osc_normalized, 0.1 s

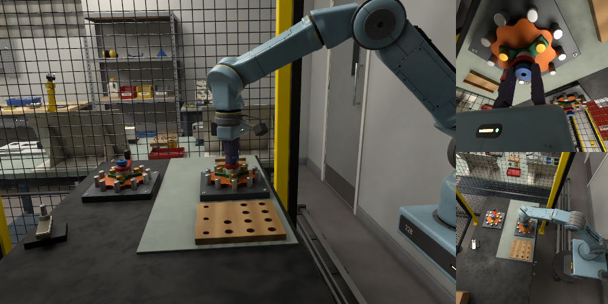R 641 -91 81, 0 0 -100, 49 87 0, 26. Base. Camera 683 694 318, -5 -96 -27, -100 6 -3

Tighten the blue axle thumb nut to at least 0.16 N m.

[0.006, -0.002, 0.000, 0.008, 0.003, -0.115, 1.00, 0.000, 0.000, 0.000]
